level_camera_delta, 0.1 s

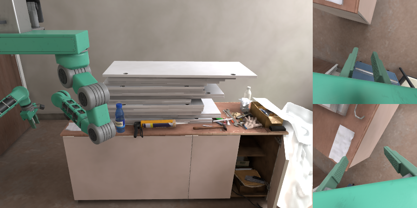R -478 686 1285, 19 88 44, 67 21 -71, 104. L -761 703 1288, 7 98 21, 0 21 -98, 37. Base. Camera 817, 0 39 92, 100 0 0

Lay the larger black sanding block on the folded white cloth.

R501500500 L500500500 B499495500
